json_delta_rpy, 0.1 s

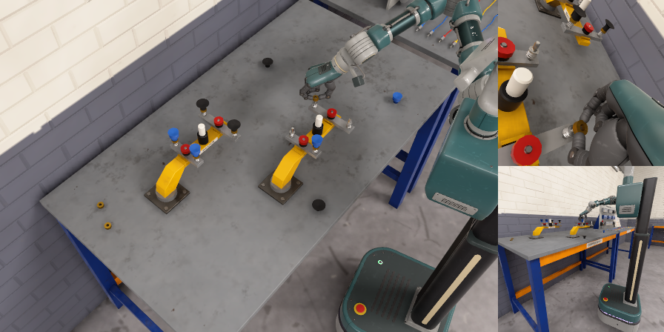R 503 -132 1001, 6 0 -100, 85 52 5, 6, tips 17 32 107, 18 61 108, 7 45 62, -10 43 56, -22 42 51. Base. Camera 151 895 2155, 29 -50 -82, -88 -48 -2

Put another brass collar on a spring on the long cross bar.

{"arm": {"position": {"x": 0.5, "y": -0.3, "z": -2.8}, "grip": 0.00}}
